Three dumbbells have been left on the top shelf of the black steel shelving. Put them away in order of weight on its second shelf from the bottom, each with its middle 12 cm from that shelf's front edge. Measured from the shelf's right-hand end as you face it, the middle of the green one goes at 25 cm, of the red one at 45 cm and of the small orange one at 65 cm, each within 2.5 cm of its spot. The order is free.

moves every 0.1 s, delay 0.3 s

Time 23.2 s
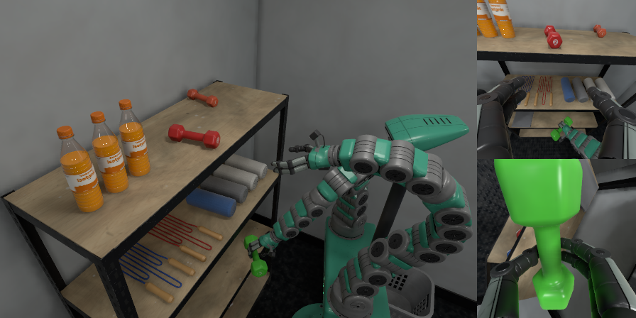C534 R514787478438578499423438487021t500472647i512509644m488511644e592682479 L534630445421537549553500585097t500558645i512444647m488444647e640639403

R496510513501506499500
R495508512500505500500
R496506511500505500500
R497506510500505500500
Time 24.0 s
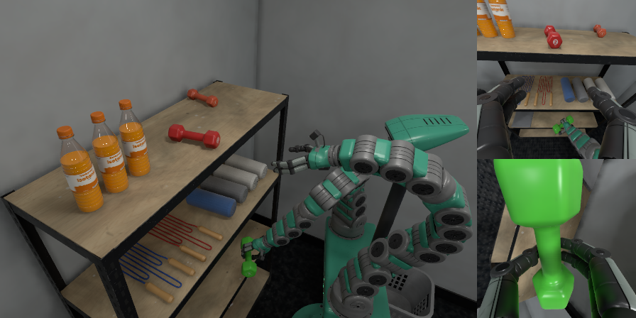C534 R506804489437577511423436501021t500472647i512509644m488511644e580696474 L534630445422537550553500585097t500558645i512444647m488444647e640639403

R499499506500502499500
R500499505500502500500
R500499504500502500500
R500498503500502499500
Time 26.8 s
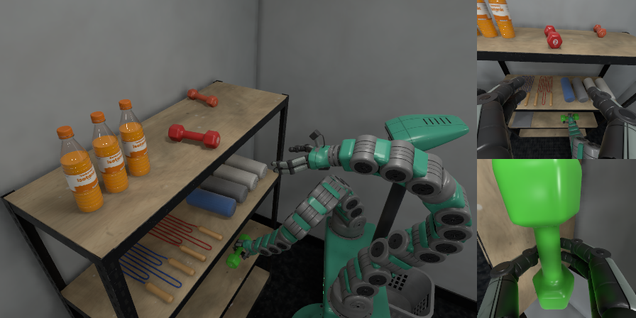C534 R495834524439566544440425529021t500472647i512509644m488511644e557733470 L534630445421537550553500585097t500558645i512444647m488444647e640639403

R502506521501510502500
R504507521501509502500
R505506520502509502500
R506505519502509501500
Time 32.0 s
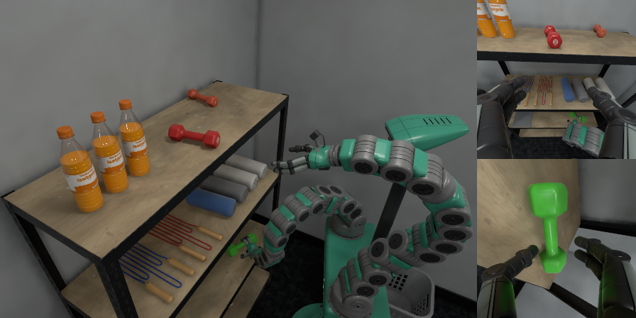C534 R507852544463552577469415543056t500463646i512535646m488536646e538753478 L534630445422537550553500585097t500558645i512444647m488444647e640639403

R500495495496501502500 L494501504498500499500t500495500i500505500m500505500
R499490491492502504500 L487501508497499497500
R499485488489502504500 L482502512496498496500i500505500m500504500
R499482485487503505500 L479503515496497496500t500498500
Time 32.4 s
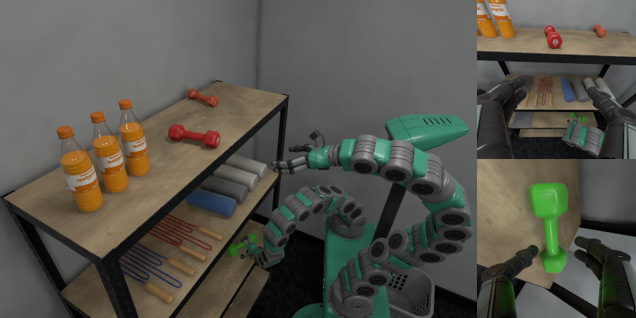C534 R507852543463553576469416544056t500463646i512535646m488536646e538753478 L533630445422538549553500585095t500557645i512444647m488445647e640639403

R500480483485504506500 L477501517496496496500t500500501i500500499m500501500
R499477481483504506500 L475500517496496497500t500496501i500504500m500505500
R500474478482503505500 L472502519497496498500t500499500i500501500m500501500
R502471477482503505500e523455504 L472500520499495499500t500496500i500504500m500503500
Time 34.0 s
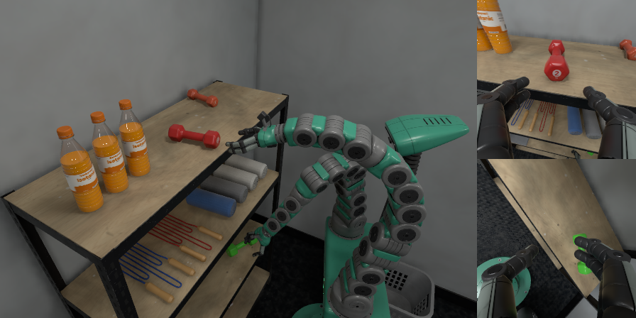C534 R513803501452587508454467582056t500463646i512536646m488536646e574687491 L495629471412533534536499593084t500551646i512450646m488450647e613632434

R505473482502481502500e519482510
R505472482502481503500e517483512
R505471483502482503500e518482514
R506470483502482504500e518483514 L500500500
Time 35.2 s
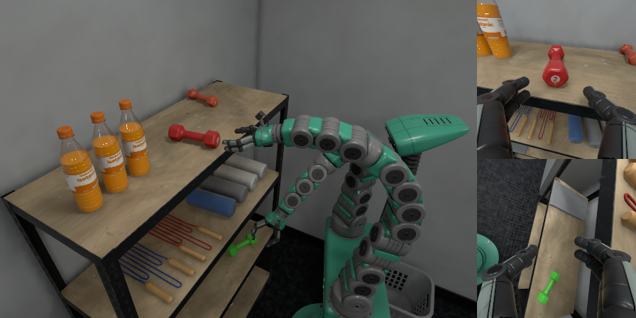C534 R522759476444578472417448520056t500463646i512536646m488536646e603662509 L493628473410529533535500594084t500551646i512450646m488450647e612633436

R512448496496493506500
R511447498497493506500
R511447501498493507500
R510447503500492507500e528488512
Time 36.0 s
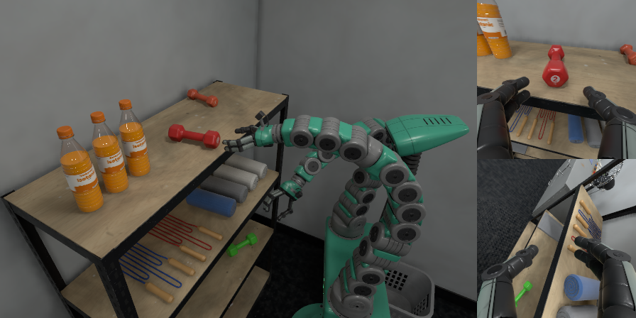C534 R533712473438563454428431502056t500463646i512536646m488536646e632649523 L493628472410529533535500594084t500551646i512450646m488450647e612633436

R499447513509490511500
R497447514508491512500
R495448514506492511500
R493448514505493510500
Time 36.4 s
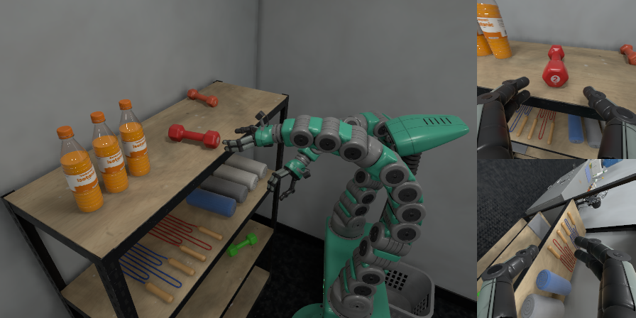C534 R535688477437560451440422482056t500463646i512536646m488536646e639643527 L493628473410529533535500594084t500551646i512450646m488450647e612633436

R491448514502494510500
R489449513499495509500
R488450512496496508500
R489453509493497506500
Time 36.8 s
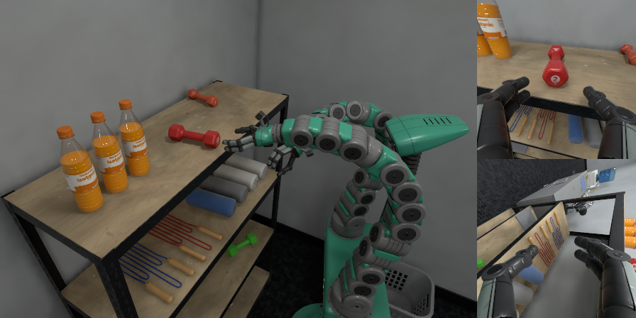C534 R533665483433554449456416468056t500463646i512536646m488536646e640638533 L493628473410529533535500594084t500551646i512450646m488450647e612633436

R489455508491498505500
R489461507490499504500
R490467506489499503500
R491470505489499502500
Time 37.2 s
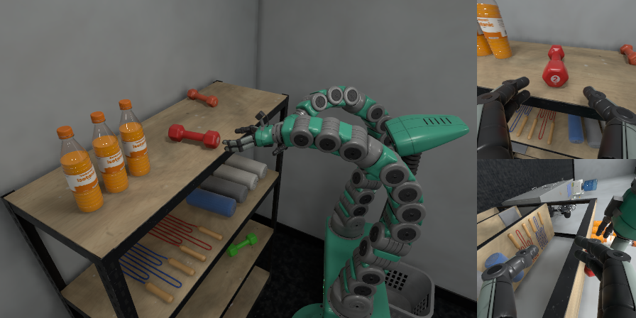C534 R528643488432544442467410471056t500463646i512536646m488536646e635634541 L493628473410529533535500594084t500551646i512450646m488450647e612633436

R492473505491499502500
R493479504492500501500
R495488502
R498496500498500501500
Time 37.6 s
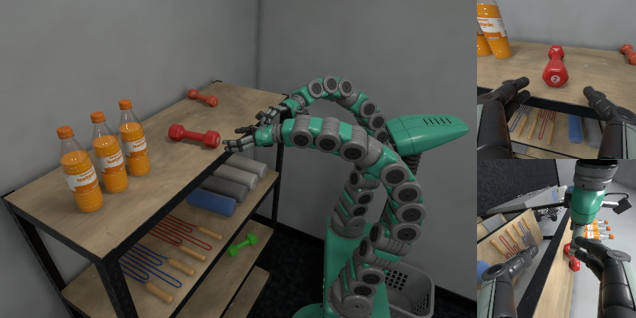C534 R525628490432533435470406484056t500463646i512536646m488536646e629633547 L493628473410529533535500594084t500551646i512450646m488450647e612633436

hold
hold
L488504504t500497500i500503500m500503500
L477508508t500496500m500502500
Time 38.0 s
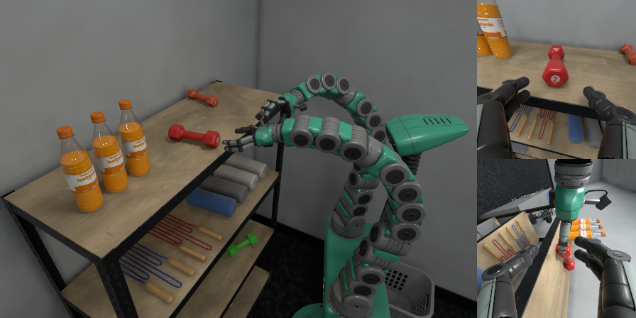C534 R523623491431529433471405489056t500463646i512536646m488536646e626633548 L493628473410529533535500594084t500551646i512450646m488450647e612633436

L473509510t500491500i500507500m500506500
L473508509t500499500i500502500m500501500
L477506508t500495500i500505500m500506500
L481506507t500503500i500498500m500499500
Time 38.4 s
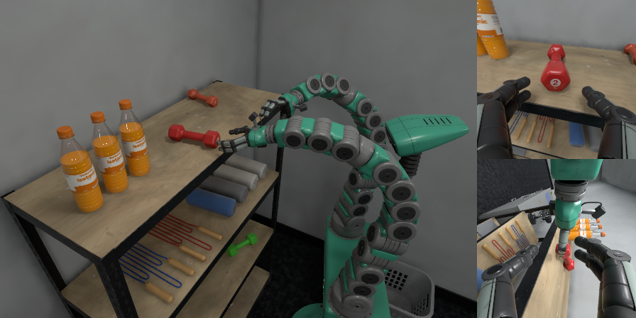C534 R523623491431528433471405490056t500463646i512536646m488536646e626633549 L486630475410529533535500594079t500548646i512452646m488452647e607633437

L484506506
L487504505
L493502503
hold
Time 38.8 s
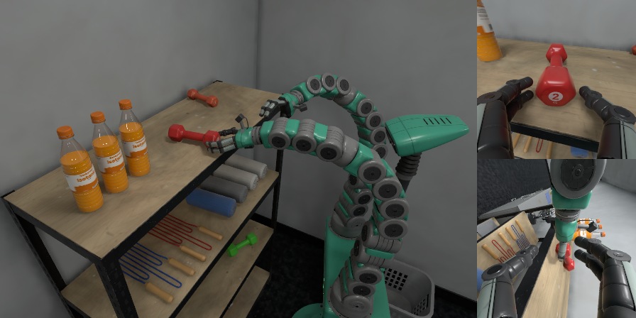C534 R523623491431528433471405490056t500463646i512536646m488536646e626633548 L477633478410529533535500594072t500545646i512456646m488455647e598634440

Lt500497500i500503500m500503500
Lt500495500i500505500m500505500
Li500505500
Lt500496500i500505500m500505500
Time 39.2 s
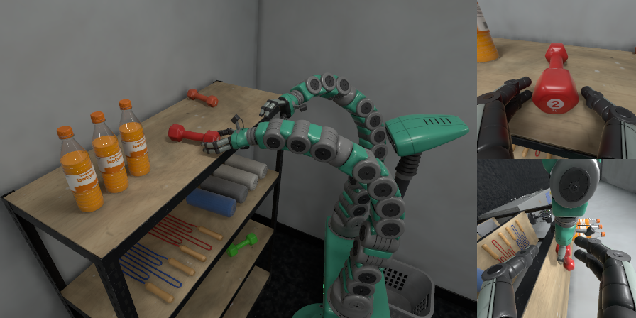C534 R523623491431528433471405490056t500463646i512536646m488536646e626633549 L474634479410529533535500594077t500547646i512454646m488453647e594635441

Lt500496500i500505500m500505500
Lt500496500i500505500m500505500
Lt500495500i500505500m500505500
Lt500495500i500505500m500505500
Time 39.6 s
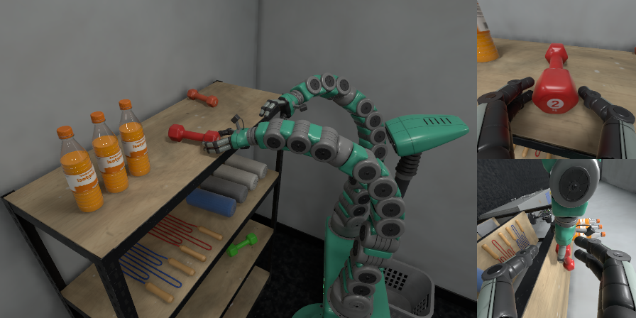C534 R523623491431528433471405490056t500463646i512536646m488536646e626633549 L474634479410529533535500594068t500543646i512458646m488458647e594635441

Lt500495500i500499500m500505500
Lt500499500i500499500m500505500
Lm500505500
Lt500501500m500505500
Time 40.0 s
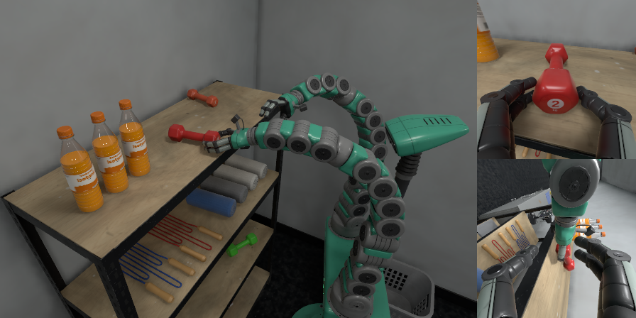C534 R523623491431528433471405490056t500463646i512536646m488536646e626633549 L474634479410529533535500594057t500538646i512462647m488464647e594635441

Lt500499500m500501500
Lt500487497i500509499m500508498
Lt500475493i500518497m500517496
L501499500t500468489i500525495m500523493
L503496499500499498500
L506493497499500496500t500469490i500525495m500524493
L510491496499500496500
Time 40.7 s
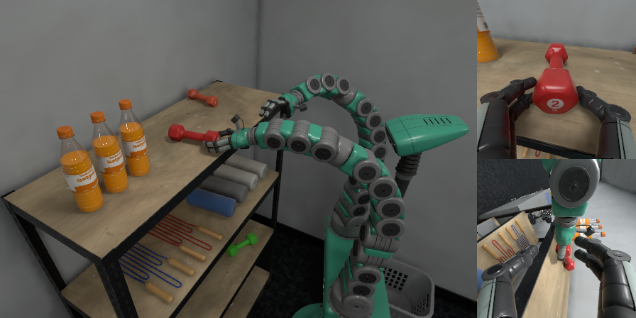C534 R523623491431528433471405490056t500463646i512536646m488536646e626633549 L474634479410529533535500594052t500535645i512462646m488469646e594635441

L514490494499500496500m500525493
L520490490499502496500i500525494
L525491485499504498500
L527494480500506498500
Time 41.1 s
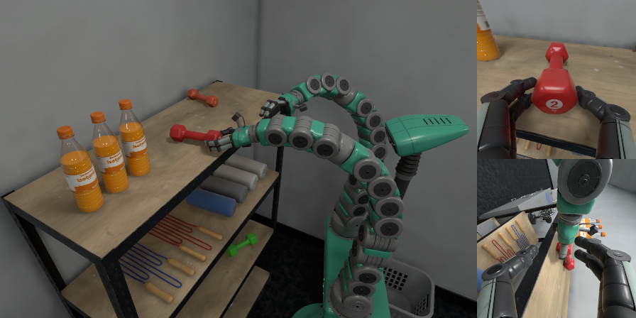C534 R523623491431528433471405490056t500463646i512536646m488536646e626633549 L476633478411534532534500594051t500534645i512463646m488469646e595633441

R499500499 L527494477500507498500
R495500495 L525495475499508498500
R491501490 L523496475499508498500
R486503485 L520495475499508498500
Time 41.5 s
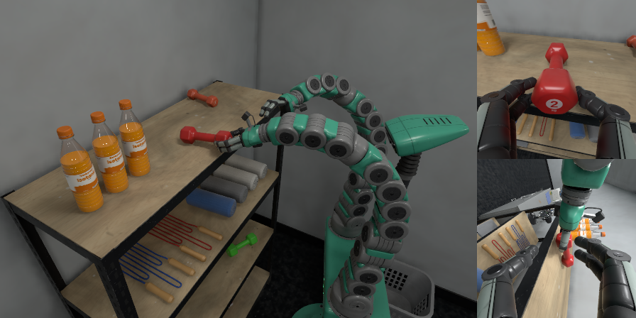C534 R523623491431528433471405490056t500463646i512536646m488536646e626633549 L485631474414538535538500592050t500534645i512463646m488469647e601632434

R482503481 L518494476499508498500
R479503479 L515495478499508498500
R478503478 L512495479500507499500
R479504478 L510497481500506499500
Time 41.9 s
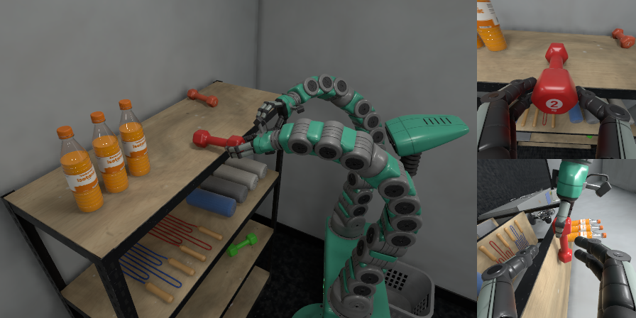C534 R519624487432528433471405489056t500463646i512536646m488536646e622633546 L496630462421540546551500586050t500533645i512463646m488469647e606632419

R480504480 L509497483499505499500
R483502483 L508497485499505498500
R486501486 L506496488500504499500
R488501488499500501500 L503496493500502500500
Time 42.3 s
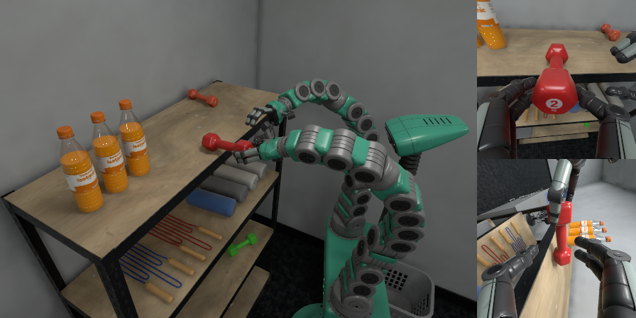C534 R511625478432529433471405489056t500463646i512536646m488536646e612633539 L502629454427542554559500581050t500533645i512463646m488469647e606633408

R490502490
R495501494
hold
R501500500
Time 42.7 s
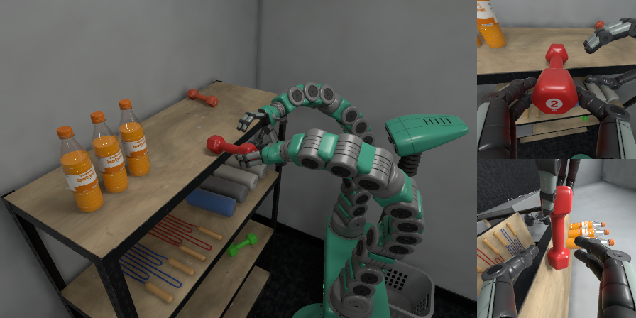C534 R503626471432528433471405490056t500463646i512536646m488536646e606634534 L505628448431543558565500576050t500533645i512463646m488469647e605633403

hold
R499501499
R494501494501500499500
R488502487502500497500
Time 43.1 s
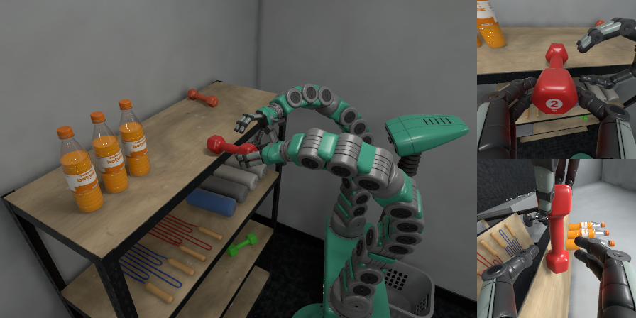C534 R502626469431528433472405490056t500463646i512536646m488536646e604634533 L505628448431544558565500576050t500533645i512463646m488469647e605633403

R485504484502500497500
R485504485502500498500t500503500i500497500m500497500
R486506488502500498500t500505500i500495500m500495500
R489505489t500505500
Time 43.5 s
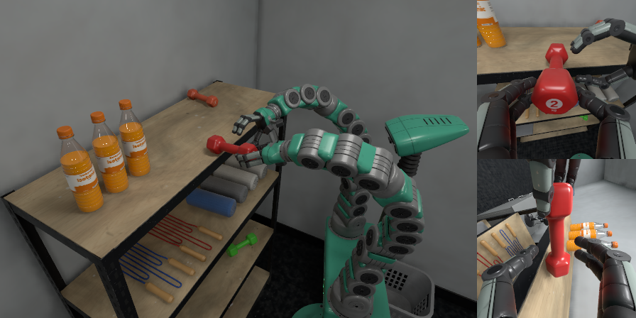C534 R500627467432529433470405489056t500463646i512536646m488536646e600635530 L505628448431544558564500576050t500533645i512463646m488469647e605633403

R491503490501500500500t500505500i500495500m500495500
R492504492t500504500i500497500m500497500
R495503496t500510498i500493499m500492499
R499500499500500500500t500503500i500498500m500498500
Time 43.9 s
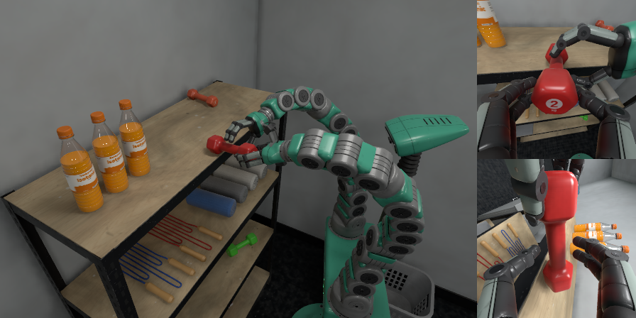C534 R493629460433534434467407485049t500467646i512532647m488533647e592636524 L505628448431544558564500576050t500533645i512463646m488469647e605633403

Rt500499500i500500501
R500500500t500503501i500497501m500497501
Ri500495500m500496500
Rm500495500
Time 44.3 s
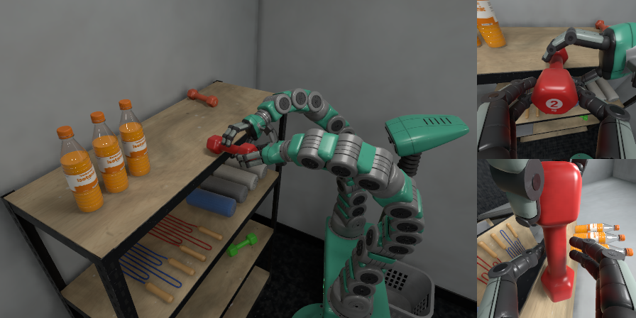C534 R491630458433535435466407484036t500474645i512527646m488527646e590637522 L505628448431544558564500576050t500533645i512463646m488469647e605633403

Rt500505500i500494500m500495500
Rt500506500i500495500m500495500
Ri500495500m500495500
Rt500500499i500494500m500495500
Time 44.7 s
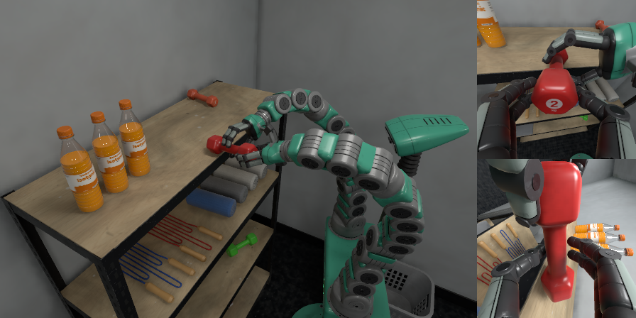C534 R491630458433535435466407484031t500476646i512524647m488524647e590637522 L505628448431544558565500576050t500533645i512463646m488469647e605633403

Rt500499499i500494500m500499500
R500499500t500513495i500492497m500492497
R500498500t500525490i500486494m500484494
R500497500t500533484i500479490m500478490
R501495501
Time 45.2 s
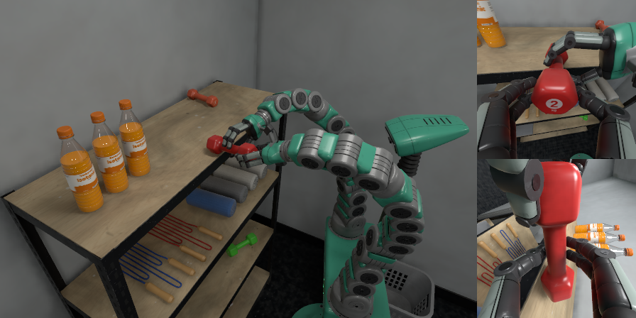C534 R491630458433535435466407484025t500477646i512518647m488520647e590637522 L505628448431544558565500576050t500533645i512463646m488469647e605633403

R501494501
Rt500530485m500480492
Ri500481492m500481492
hold
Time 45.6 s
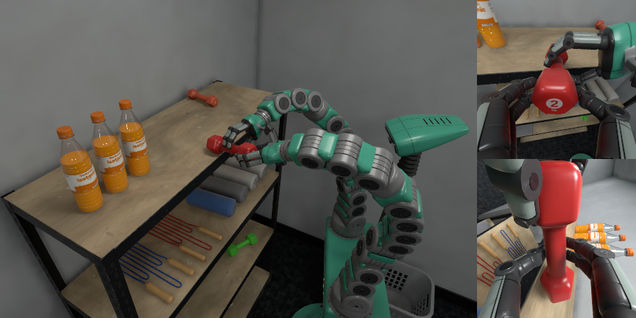C534 R491630458433536435466407484020t500480645i512516646m488518646e589637522 L505628448431544558565501576050t500533645i512463646m488469647e605633403

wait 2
R501495501 L500502500t500478494i500520496m500519495
R501494501 Lt500492499i500507499m500507499
R502493501 Lt500501500i500499500m500499500
R502494501 Lt500501500
Lt500501500i500498500m500498500
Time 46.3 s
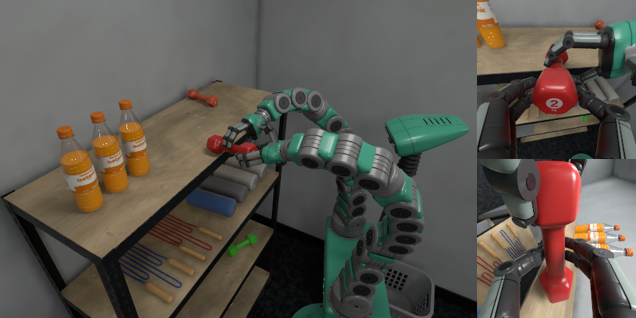C534 R491630458433536435466407484020t500478646i512514646m488516646e588637522 L505628448431543558565501576050t500534645i512463646m488469647e605633403

Lt500501500i500498500m500497500
L501500499t500505500i500494500m500492500
R502494500 L507500494t500512500i500489500m500486500
R503492500501500501500 L514500488t500517500i500488500m500484500
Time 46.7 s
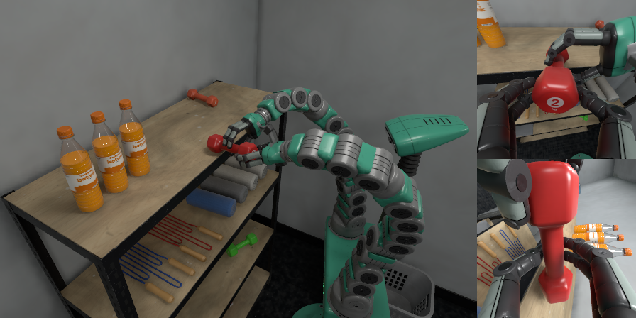C534 R491629458433535435466407484020t500477646i512513645m488515645e588637522 L505628448431544558565500576055t500537645i512461646m488468647e605633403

R504491500501500502500 L519500483t500511500i500492500
R504491499501500502500 L520500478500499500500t500505500i500498500
R505486499501500502500 L517501472501496501500t500499500i500501500
R506486499501500502500 L512502467501494501500t500499500
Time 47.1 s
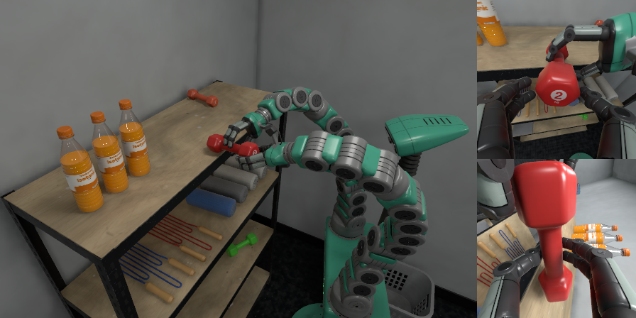C534 R491628458433535435467407484019t500476646i512512645m488514644e589637521 L508629445431543558564500576076t500547645i512452647m488456647e608634401

R507491498501500501500 L508502466501493502500
R507495497501500500500 L504503468501492502500
R507495497501500501500 L503504472501492501500
R506496498 L502504475501493501500
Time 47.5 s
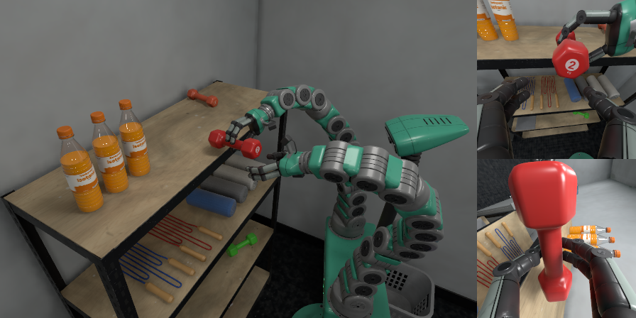C534 R493624457432533435470406483019t500476646i512511644m488513644e590636521 L515629433428541555560500580084t500551645i512449646m488450647e617636395

R505496498501500500500 L501502478500494501500
R505495498 L501501482500495501500
L501500490
L501500497
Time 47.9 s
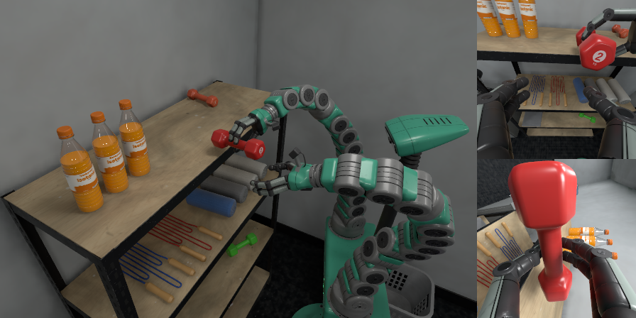C534 R495623456431533435472406482019t500476646i512511644m488513644e593635520 L516631420421538547551500586084t500551645i512450647m488450647e624639392

hold
hold
R511498502501499500500
R522500503502499500500
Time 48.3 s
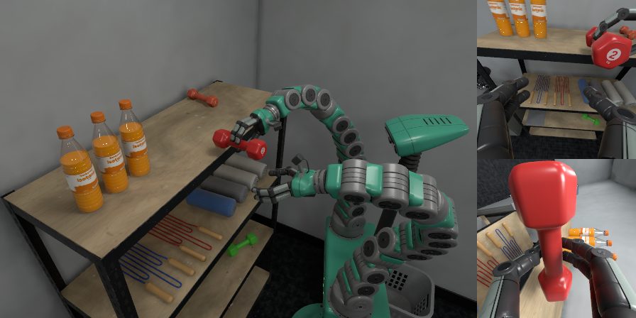C534 R496623455431533436472406482019t500476646i512511644m488513644e594635519 L516631415418538544548500588084t500551645i512450647m488450647e626640391

R532500504503499499500 L501499500
R536504505504499498500
R541507506505498499500
R544514505506498498500
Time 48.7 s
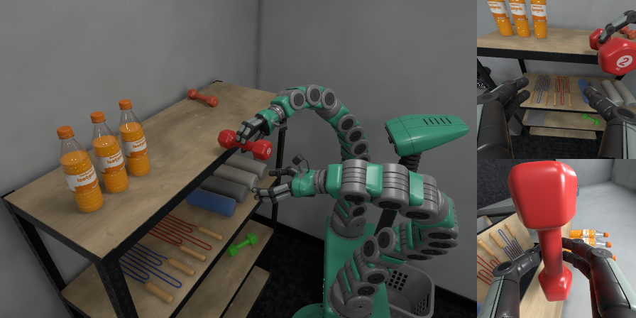C534 R502624456432534436472406480019t500476646i512511644m488513644e599634520 L516631415418538544548500588084t500551645i512450647m488450647e626640391

R546519504506498498500e548499503
R544527502506498498500
R538534500506499498500
R532539497506499498500
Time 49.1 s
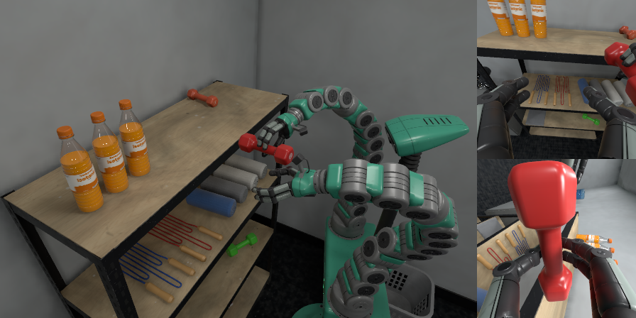C534 R521631458433539436472408473019t500475647i512511644m488513644e617632524 L517631415419538544548500588084t500551645i512450647m488450647e626640391

R523545495506499498500
R515546494505500498500t500536483i500486493m500485494
R509549494505501497500
R504549494504502497500
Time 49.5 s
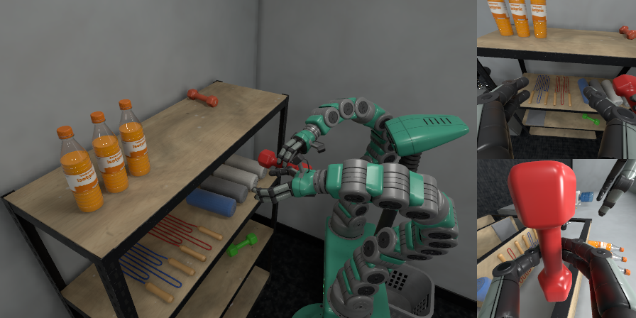C534 R535646458434543438472410467019t500475647i512511644m488513644e636635524 L517631415419538544548500588084t500551645i512450647m488450647e626640391

R499550494504503497500
R496549494504504497500
R493549494503504497500
R491549494503505497500
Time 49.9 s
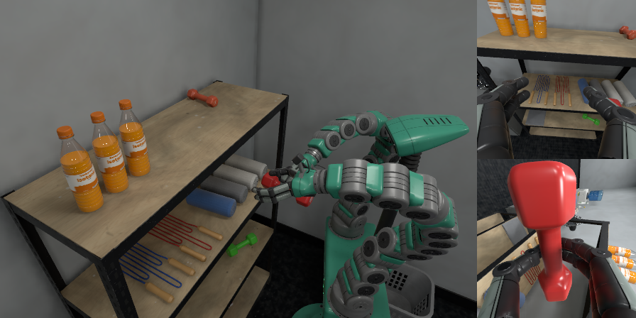C534 R539672454434548442470412463019t500475647i512511644m488513644e642640523 L517631415418538544548500588084t500551645i512450647m488450647e626640391

R490549495503506496500
R489548497503507496500
R488548497502508497500
R487548498502509497500
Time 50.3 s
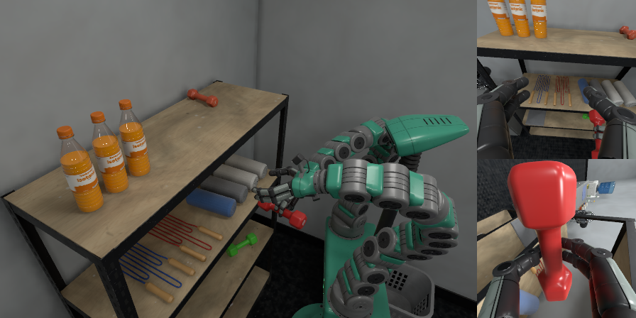C534 R535696452432552448465415462019t500475647i512511644m488513644e638646518 L517631415418538544547500588084t500551645i512450647m488450647e626640391

R486548500502509497500
R485547500502510498500
R485548501502511498500
R484547504501511498500
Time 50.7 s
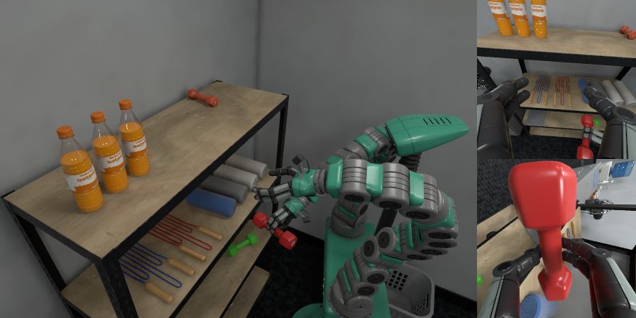C534 R529720451428556458457417464019t500475647i512511644m488513644e631652507 L517631415418538544547500588084t500551645i512450647m488450647e626640391

R484547504501512498500
R484546505501512499500
R483547506501513499500e476530463
R483547508500514499500e474532464
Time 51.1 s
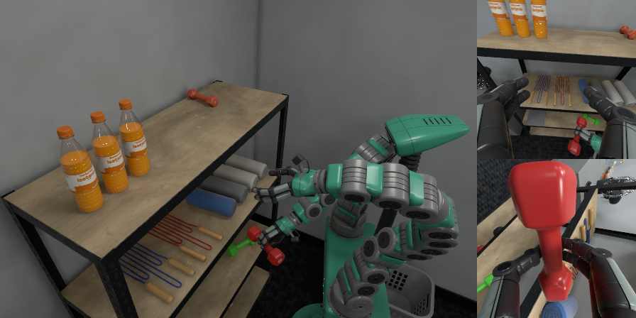C534 R521742453424558471449419470019t500475647i512511644m488513644e622662493 L517631415418538544547500588084t500551645i512450647m488450647e626640391

R483547510499514499500e477536462
R484546512500513500500e477539463
R484546514500514500500e476540466
R484546515499514499500e475541468
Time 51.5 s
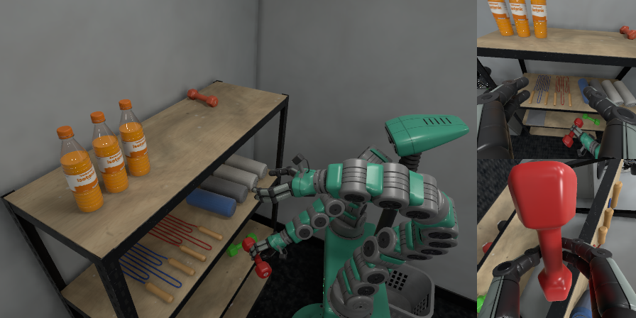C534 R513765456420559487444419481019t500475647i512511644m488513644e610674477 L517631415418538544547500588084t500551645i512450647m488450647e626640391

R484544517499514499500e474541472
R484544519499515499500e472540477
R484544520499515498500e466538483
R483542522499515498500e458532492
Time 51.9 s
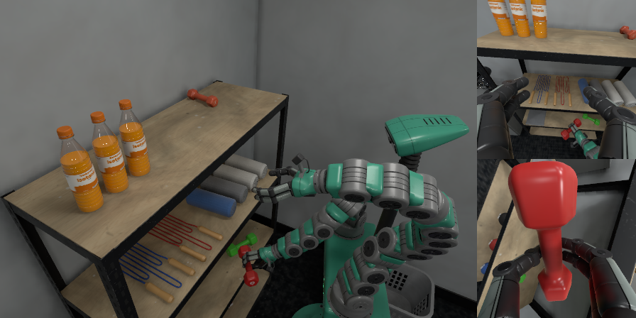C534 R505786463419558504441419494019t500475647i512511644m488513644e599692462 L517631415418538544547500588084t500551645i512450647m488450647e626640391

R482540524499516498500e450528501
R482540525499516498500e446527507
R480537528500517498500e445528511
R479536528500517498500e447530513
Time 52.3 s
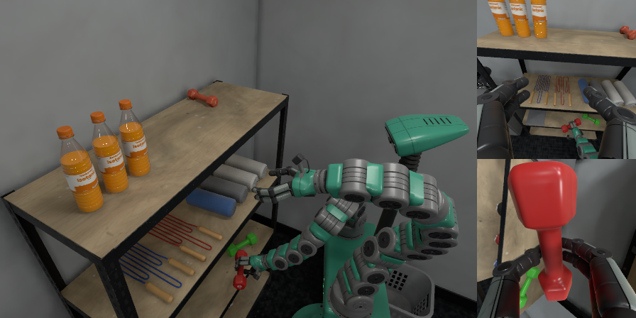C534 R497807473423560523440420508019t500475647i512511644m488513644e583708454 L517631415418538544547500588084t500551645i512450647m488450647e626640391

R480534528500518498500
R480530528500518499500
R482529527500518500500
R482527526500518501500
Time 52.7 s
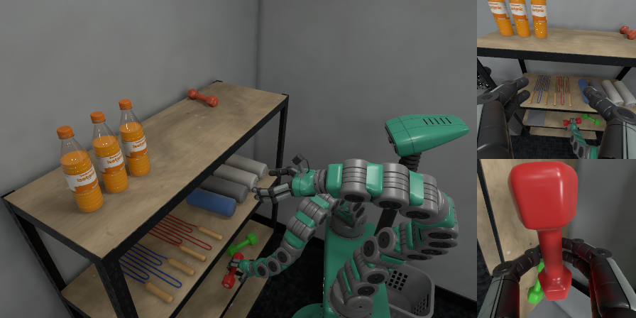C534 R489823484432561541442421522019t500476647i512511644m488513645e559721458 L517631415418538544547500588084t500551645i512450647m488450647e626640391

R485525525501517501500
R488524524501516502500
R489519522501515503500
R492518521501514502500
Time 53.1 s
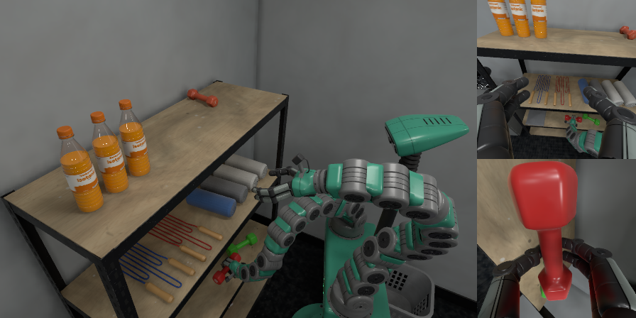C534 R480839499449561561451421538019t500476647i512511644m488513645e541736464 L517631415418538544547500588084t500551645i512450647m488450647e626640391

R493515517500512502500
R494515516500511503500
R495517511501507502500
R496520505500503501500
